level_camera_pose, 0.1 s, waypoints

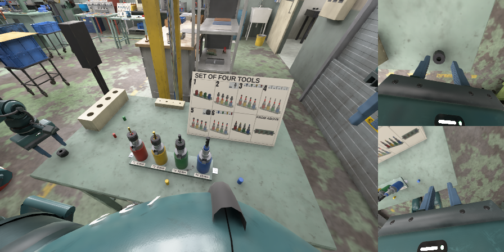R 391 200 209, 0 100 0, 95 -1 -32, 31. L -566 471 322, 0 100 0, -38 0 -93, 52. Base. Head 12 46. Camera 1303, 0 72 70, 100 0 0
R598550302500600500595499468031 L359618331500600500462500407052 B500500500 E500500

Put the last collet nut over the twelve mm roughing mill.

L358618331500600500462500407052 E495497
